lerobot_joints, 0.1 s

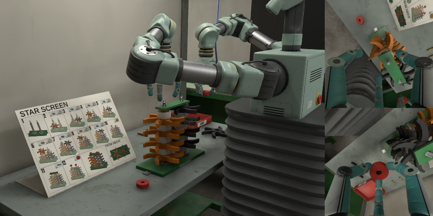R joints 117 15 -97 115 -95 96 -140, 367 -5 1043, 0 0 -100, 90 45 0, 36, tips 0 -26 145, 24 13 146, -21 12 145. L joints 103 55 -75 120 -123 139 17, 388 266 1074, 0 1 -100, 100 0 0, 85, tips 0 51 147, 44 -25 147, -44 -25 147. Torso joints 331. Base. Camera -348 1234 1331, 59 -77 -25, -80 -61 1
{"right_j1.pos": 117.2, "right_j2.pos": 15.1, "right_j3.pos": -96.9, "right_j4.pos": 114.6, "right_j5.pos": -94.9, "right_j6.pos": 95.8, "right_j7.pos": -139.7, "right_grip.pos": 25, "right_thumb_x.pos": 0.0, "right_thumb_y.pos": -26.4, "right_thumb_z.pos": 145.5, "right_index_x.pos": 23.7, "right_index_y.pos": 13.2, "right_index_z.pos": 145.7, "right_middle_x.pos": -21.4, "right_middle_y.pos": 12.1, "right_middle_z.pos": 145.0, "left_j1.pos": 103.1, "left_j2.pos": 54.8, "left_j3.pos": -74.5, "left_j4.pos": 120.4, "left_j5.pos": -123.1, "left_j6.pos": 139.0, "left_j7.pos": 16.6, "left_grip.pos": 60, "left_thumb_x.pos": 0.0, "left_thumb_y.pos": 50.9, "left_thumb_z.pos": 146.6, "left_index_x.pos": 43.8, "left_index_y.pos": -25.1, "left_index_z.pos": 146.8, "left_middle_x.pos": -43.6, "left_middle_y.pos": -25.1, "left_middle_z.pos": 146.7, "t1.pos": 330.6, "forward.pos": 0.0, "left.pos": 0.0, "turn_left.pos": 0.0}

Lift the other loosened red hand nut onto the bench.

{"right_j1.pos": 112.7, "right_j2.pos": 22.2, "right_j3.pos": -100.9, "right_j4.pos": 125.7, "right_j5.pos": -100.9, "right_j6.pos": 91.4, "right_j7.pos": -134.1, "right_grip.pos": 15, "right_thumb_x.pos": 0.0, "right_thumb_y.pos": -7.2, "right_thumb_z.pos": 137.0, "right_index_x.pos": -0.4, "right_index_y.pos": -2.4, "right_index_z.pos": 131.8, "right_middle_x.pos": 0.8, "right_middle_y.pos": -0.5, "right_middle_z.pos": 133.0, "left_j1.pos": 100.6, "left_j2.pos": 44.2, "left_j3.pos": -70.9, "left_j4.pos": 120.7, "left_j5.pos": -122.4, "left_j6.pos": 138.7, "left_j7.pos": 28.1, "left_grip.pos": 60, "left_thumb_x.pos": 0.0, "left_thumb_y.pos": 51.5, "left_thumb_z.pos": 146.6, "left_index_x.pos": 44.1, "left_index_y.pos": -25.2, "left_index_z.pos": 146.8, "left_middle_x.pos": -43.9, "left_middle_y.pos": -25.2, "left_middle_z.pos": 146.8, "t1.pos": 330.6, "forward.pos": 0.1, "left.pos": 0.3, "turn_left.pos": 0.0}
